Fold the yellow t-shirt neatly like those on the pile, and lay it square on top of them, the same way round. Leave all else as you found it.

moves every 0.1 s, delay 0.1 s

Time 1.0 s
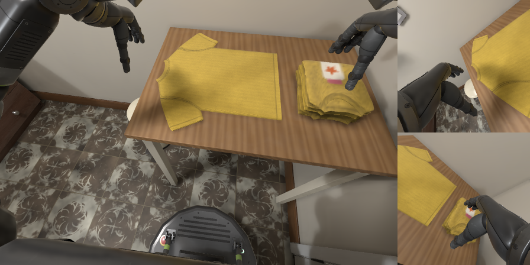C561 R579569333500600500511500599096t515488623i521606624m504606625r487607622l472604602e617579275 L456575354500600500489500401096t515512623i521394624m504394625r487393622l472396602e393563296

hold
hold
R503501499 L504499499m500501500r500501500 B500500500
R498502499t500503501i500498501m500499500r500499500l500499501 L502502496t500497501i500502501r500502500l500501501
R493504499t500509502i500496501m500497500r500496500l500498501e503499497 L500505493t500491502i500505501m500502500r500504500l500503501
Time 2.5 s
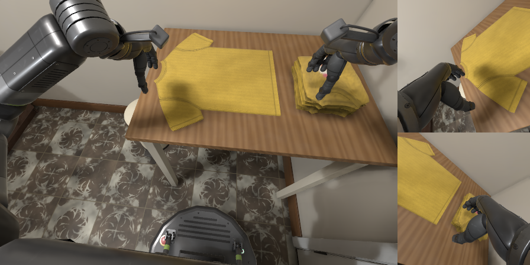C561 R573584335500600500511500599078t515501625i521593625m504595625r488593622l472593608e620578267 L465587344500600500489500401079t515500624i521407625m504405625r488407622l472402606e393569296

R492516502t500503500i500495500m500495500r500495500l500497501 L511514488i500505500m500505500r500505500l501507503
R492516502t500504500i500494500m500495500r500495500l500494501 L511513487t500496500i500506500m500505500r500505500l500508502
R492516502i500495500m500495500r500495500l500495501 L511513487t500496500i500505500m500505500r500505500
R493516502t500505500i500495500m500495500r500495500l500494500 L511513488t500496500i500505500m500505500r500505500l500506500
R493516502i500495500m500495500r500495500l500496500 L510513488t500496500i500505500m500505500r500505500l500504500
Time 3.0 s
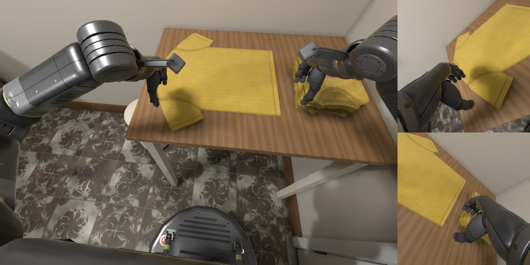C561 R569593337500600500511500599065t515506625i521585625m504587625r488585622l472586609e618582266 L471595337500600500489500401065t515493625i521415625m504413625r488415621l472414609e395574297

R493515502t500506500i500495500m500495500r500495500l500495500 L510513488t500494500i500505500m500505500r500505500l500505500
R493515501t500503500i500495500m500495500r500495500 L510513488t500496500i500505500m500505500r500505500l500504500
R493514501t500506500i500495500m500495500r500495500l500495500 L510512488t500494500i500505500m500505500r500505500l500505500
R493513502t500504500i500495500m500495500r500495500 L509511489i500505500m500505500r500504500
R493512502t500504500i500495500m500495500r500495500l500495500 L508511490t500496500i500505500m500505500r500505500l500504500
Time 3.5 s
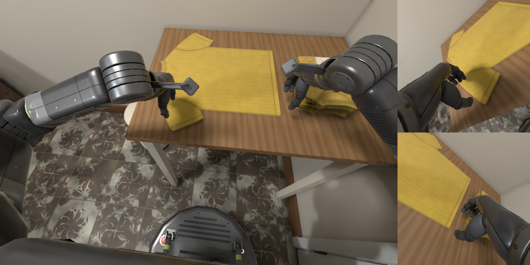C561 R565602338500600500511500599049t515514625i521577625m504579625r488577622l472579609e616587266 L477602331500600500489500401049t515486625i521423625m504421625r488423622l472422609e399579298

R494511501t500504500i500496500m500495500 L508509491t500496500i500504500m500505500l500503500
R495510501t500504500i500496500m500495500r500496500l500496500 L508508491t500496500i500504500m500505500r500504500l500504500
R496509501t500505500m500495500 L506508492t500495500m500504500
R496507500t500505500m500497500 L505506494t500498500i500501500m499500500
R498504500t500507499i500496500 L503503496t501491498i500505499m500502499
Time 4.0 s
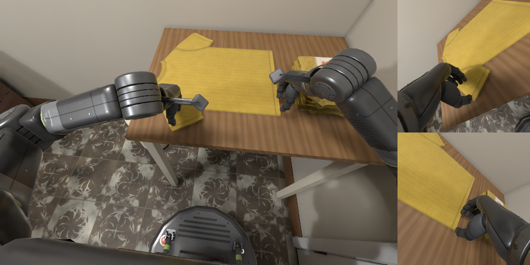C561 R562608339500600500511500599036t515520625i521571625m504571625r488571622l472573609e613590266 L481608327500600500489500401036t515480625i521429625m504428625r488429622l472427609e402583298

Rt500502500i501500500 Lt500498500i500501500m500501500
R500499499i500501500 Lt500495499i500502500m500502500
Lt499502501i500498501m500500501
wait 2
R500498499 L499498499
hold
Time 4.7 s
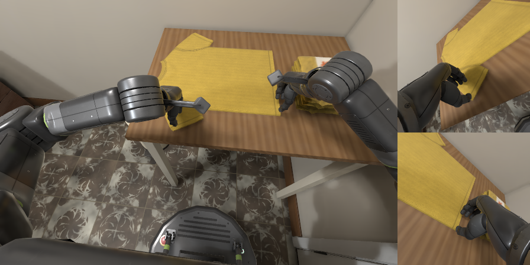C561 R562609339500600500511500599033t515523625i521571625m504571625r488571622l472573609e613591265 L482609326500600500489500401033t515477625i521430626m504429626r488429622l472427609e403584298

R499498499
hold
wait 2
R500501500 L499502500
R499504501 L499505501
R499507501 L499507501
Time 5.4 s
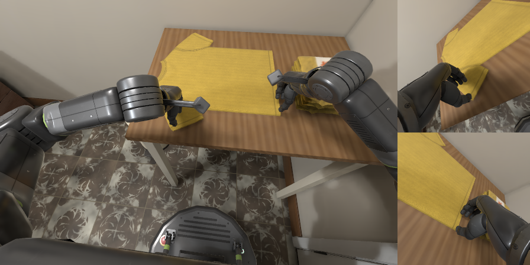C561 R562609339500600500511500599033t515523625i521571625m504571625r488571622l472573609e613591266 L481609327500600500489500401033t515477625i521430626m504429626r488429622l472427609e403584298

R499508501 L499508501
R498508502 L498508501
R498507502501500500500 L498508501e497500498
R499506502 L499507501
R499505501 L499505501
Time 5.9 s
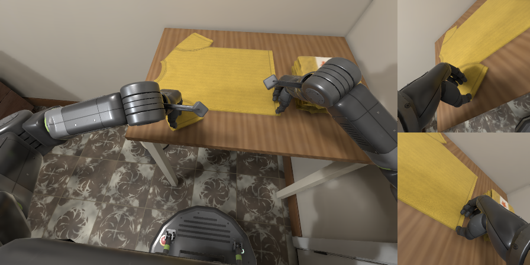C561 R561613341500600500511500599033t515523625i521571625m504571625r488571622l472573609e612593265 L481613327500600500489500401033t515477625i521430626m504429626r488429622l472427609e401585296

R499503500 L499502500
hold
hold
hold
L500500499
R500501500 L500502499
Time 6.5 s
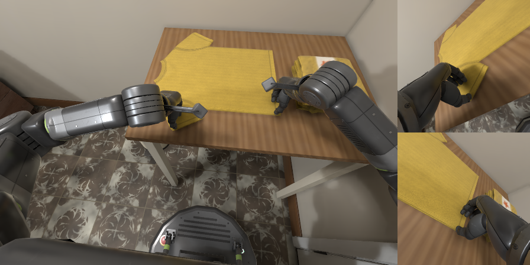C561 R561615341500600500511500599033t515523625i521571625m504571625r488571622l472573609e612593264 L480615328500600500489500401033t515477625i521430626m504429626r488429622l472427609e401585296

R500502500 L500502499
R499502499 L500502499
R499502499 L500502499
R500502499 L500503499
R500503499
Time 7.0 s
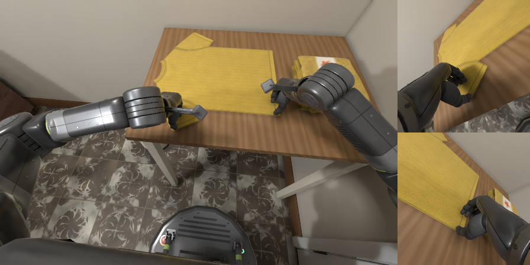C561 R561616341500600501511499599033t515523625i521571625m504570625r488571622l472573609e612594264 L481616328500600500489500401033t515477625i521430626m504429626r488429622l472427609e401586295

Lt501500500
Li501500499m500500499
hold
Rt500504499i500499500r500496500l500496500 L500502500t501497500i500503500m500501500r500505500l500505500
R500503500t501511498i500496499m500498500r500495500l500495500 L500502501t501491499i500506500m500503500r500507500l500507500
R500503501t502521495i500490498m500495499 L500502501t502480495i499511498m500505499
R500502501t503529489i500484496m500492498r500497500l500498500 L500502501t503470489i499516495m500508497r500503500l500503500
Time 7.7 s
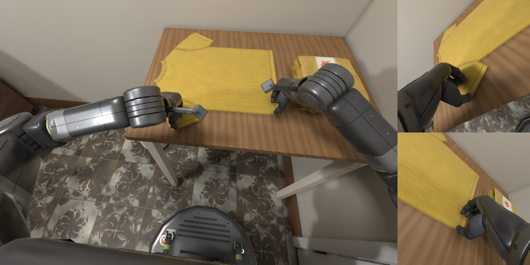C561 R561616342500600501511499599028t515527624i521570625m504570625r488568622l472570609e612594264 L481616328500600500489500401029t515475624i521432625m504430625r488433622l472431609e401586296

R500502500t503527488i500484495m500491498r500497500l500497500 L500501501t503472488i499516495m500509498r500503500l500503500
R500501500t501516493i499489497m500493499r500496500l500496500 L500500501t502486494i500510497r500503500l500503500
R500501500t501514494i499488496m500495499r500496500l501496500 L500501501t502485494i500511497m500505500r500503500l500503500
R500502501t501513494m500495499r500496500l501496500 L500501502t502487495m500504500r500504500l500504500
R500503502t502514494i500486496m500495499r500496500l500496500 Lt501486494i499512496r500504500l500504500
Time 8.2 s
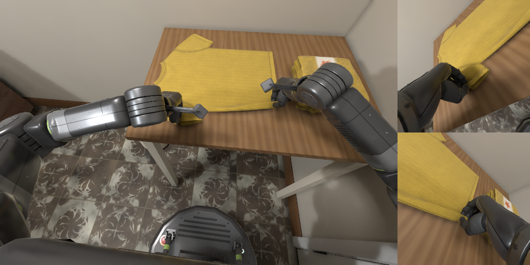C561 R561617343500600501511499599000t517547618i520561624m504560623r488562622l472564609e612594265 L481617329500600500489500401000t517455619i521441623m504441623r488439622l472437609e401586295

Rt501513494 L500502502t501489496i499512497m500502500r500504500l500504500
R501503501t502517492i499484495m500494499r500498500l500498500 Lt501486494i500514496m500503500
R501503502i499484494r500498500l500498500 L500503502m500503499r500502500l500502500
Rt502519490i499483494m501494498l500498500 L500503503t502480490i500517494m500505498r500502500l500502500
R501503502t502520489i500482493m501493497r500498500l500498500 Lr500502500
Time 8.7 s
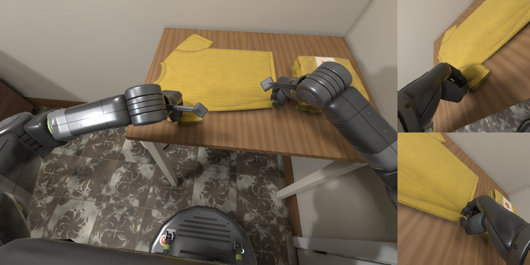C560 R561617344500600501511499599000t517547619i520560625m504558624r488558622l472560609e611594265 L481617330500600500489500401000t517455620i521442625m504444623r488444622l472442609e401586296

R501503502t502521489r500498500l500498500 L500502502t503477488i498518493m501505498r500502500l501502500
R500503502i499482493 L500502502t503476487
R500503501t502521489i499481493 Li497518492m500505498r500502500l500502500
Rr500499500l500499500 Lt503476487i498519492m500506498
Rt502522488m500493497
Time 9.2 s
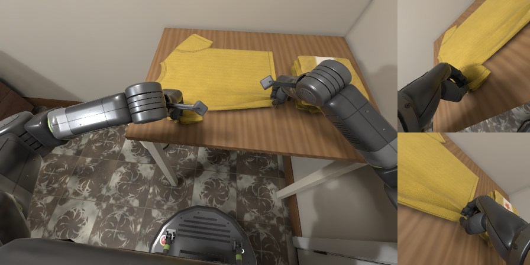C560 R561616345500600501511499599000t517547620i521560625m504557624r488555622l472557609e611594266 L481616331500600500489500401000t516454621i521442625m504445623r488447622l473445609e401586296

Ri498480492r500499500l500499500 Lt504475487l500501500
Rm500493497 L500502500m501507497r500501500
Rr500499500
Rl500499500 Lm500508497r500501500l500501500
hold
Rt502523488 Lt503476486r500501500
hold
R500503499m501494498r500499500 L500499501
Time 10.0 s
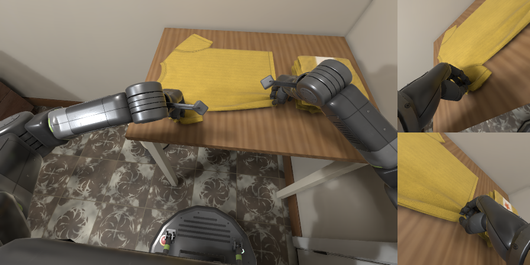C561 R561616345500600501511499599000t518548620i523560626m504555623r488553622l472555609e611594266 L481617331500600500489500401000t516452621i527447624m504445624r488449622l472447609e401586296

R500500500498500500500i497479491 L500488504
R500496501m501493497l501499500 L501478508
R500493503 L501473510l500501500
R501491503t502523487 L502474511
R500491502 L502474513
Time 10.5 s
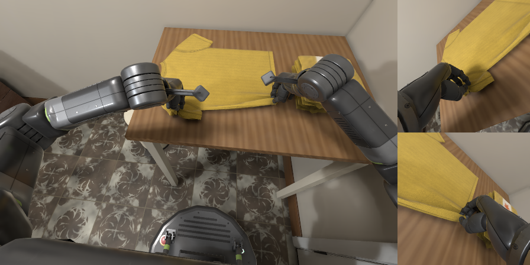C561 R562615345500600499511501599000t518548620i522561626m505555624r488553622l473554609e610593267 L481608335500600500489500401000t516452620i527447624m504445624r488449622l472448609e403583298

R500492502 L501476514
R500492503 L501477516
R501492504i497478491 L502479518m501509496
R501494504 L502482519
R501494504 L502483520i492516493e507487508
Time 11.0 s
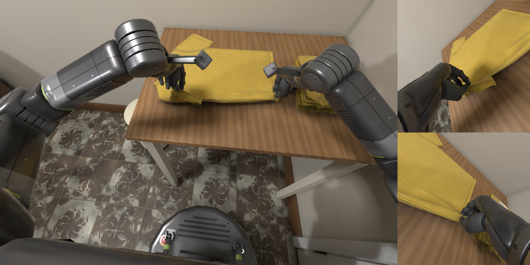C561 R562611347500600499511501599000t517548620i518561626m504555624r488553622l473554609e610591269 L482596344500600500489499401000t516452620i527447624m504445624r488449622l472448609e407577304

R500494504 L503485520
R500495504r500499500 L502488521t505477487i496518492
R500496505 L502491522i502520491r500501500
R501497505 L503493522
R500498505 L502496522t508477487i499520491m501512494
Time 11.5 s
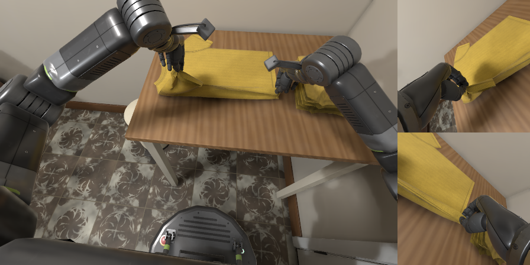C561 R562609350500600499511501599000t517549620i516562626m504554623r488552622l473554609e609590271 L484590356500600499489499401000t512450620i523447625m504443626r488450622l472448609e411571308

R500498505 L502498523i495515493l501501500
R500499504 L502501523
R501499503 L502503520r500501500
R501499502 L501501510t509480489i500516492
R500499500 Li500509495
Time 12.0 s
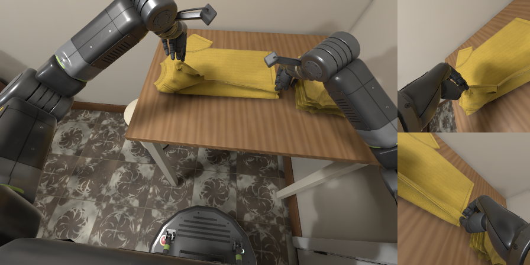C561 R562609353500600499511501599000t517549620i516562626m504554623r488552622l473554609e608590273 L485590367500600499489499401000t511446618i519455622m503441627r488450622l473449609e416570310

hold
Li499508496
Lt506484490i497506497r500498500l500498500
Li497506497
Li497508496
